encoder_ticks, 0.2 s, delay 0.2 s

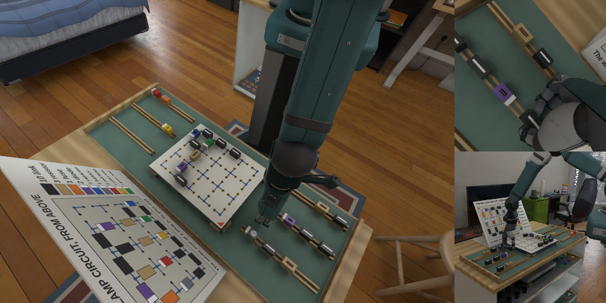R joints -11 53 98 29 20, 519 115 69, -60 9 -80, 79 -12 -60, 11, tips 18 51 119, 23 77 99, 5 78 105. Torso joints 716. Base. Camera 785 68 599, -53 -20 -83, -43 90 5
1923,2648,3162,2382,2272,11,18,51,119,23,77,99,5,78,105,716,0,0,2048

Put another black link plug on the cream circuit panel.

1930,2609,3175,2407,2235,0,19,60,114,23,75,99,5,76,105,716,0,0,2048
